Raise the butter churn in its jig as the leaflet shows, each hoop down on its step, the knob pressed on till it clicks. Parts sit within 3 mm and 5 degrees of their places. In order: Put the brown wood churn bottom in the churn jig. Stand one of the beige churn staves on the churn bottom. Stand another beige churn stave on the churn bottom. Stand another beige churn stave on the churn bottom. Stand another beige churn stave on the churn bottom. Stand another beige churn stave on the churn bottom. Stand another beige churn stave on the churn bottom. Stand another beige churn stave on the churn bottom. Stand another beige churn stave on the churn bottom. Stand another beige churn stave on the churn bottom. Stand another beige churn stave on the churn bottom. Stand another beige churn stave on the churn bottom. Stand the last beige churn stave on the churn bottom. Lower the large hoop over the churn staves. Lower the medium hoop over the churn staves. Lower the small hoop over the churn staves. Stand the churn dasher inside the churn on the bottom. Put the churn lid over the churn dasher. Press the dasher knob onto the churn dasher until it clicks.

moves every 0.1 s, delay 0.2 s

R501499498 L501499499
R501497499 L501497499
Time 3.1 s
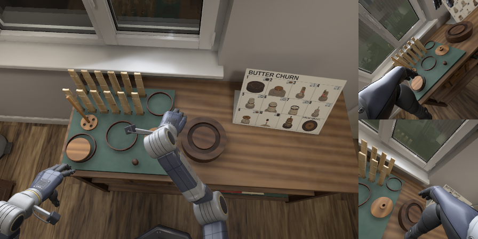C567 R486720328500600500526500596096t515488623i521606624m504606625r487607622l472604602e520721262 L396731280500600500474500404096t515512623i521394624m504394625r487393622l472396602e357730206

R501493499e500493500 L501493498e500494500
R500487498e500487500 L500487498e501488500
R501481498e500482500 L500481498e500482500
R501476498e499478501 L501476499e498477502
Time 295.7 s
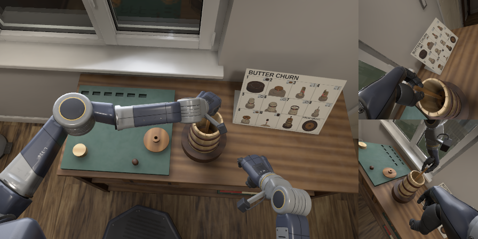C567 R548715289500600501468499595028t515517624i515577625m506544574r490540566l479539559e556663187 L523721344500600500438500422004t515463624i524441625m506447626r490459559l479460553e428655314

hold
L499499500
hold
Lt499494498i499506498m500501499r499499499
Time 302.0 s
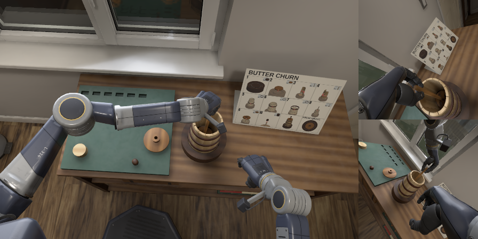C567 R548715289500600501468499595028t515517624i515577625m506544574r490540566l479539559e556663187 L522721345500600500438500422004t516463625i524441626m507448625r490458558l478459553e428655314

L499500498
hold
hold
hold
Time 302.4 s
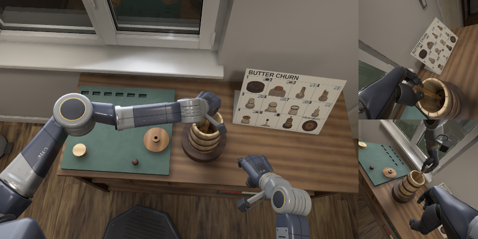C567 R548715289500600501468499595028t515517624i515577625m506544574r490540566l479539559e556663187 L523721344500600500438500422004t516463625i524441626m507448625r490458558l478459553e428655314

hold
hold
L498500499
hold
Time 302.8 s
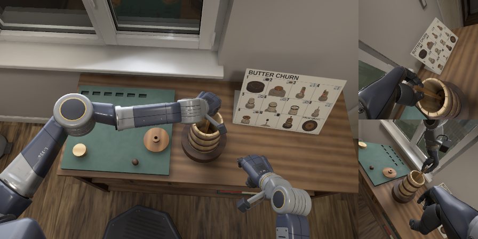C567 R548715289500600501468499595028t515517624i515577625m506544574r490540566l479539559e556663187 L523721344500600500438500422004t516463625i524441626m507448625r490458558l478459553e428655314

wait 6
L498500499
hold
hold
hold
Lt502494498m499500500r500500501
hold
hold
L499500499
hold
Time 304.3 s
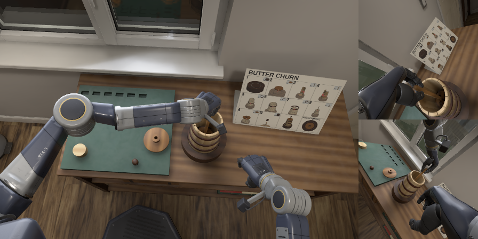C567 R548715289500600501468499595028t515517624i515577625m506544574r490540566l479539559e556663187 L523722344500600500438500422003t516463624i524441626m506448625r490458558l478459553e428656314

L498500499
L498501499
hold
Lt502493498
Li498507498r500500499
L498502499t502492497i498507497l500499499
Lr500499498
Lt502492498i499506498
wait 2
Lt501496499i499504499
Lt500501500i500501500
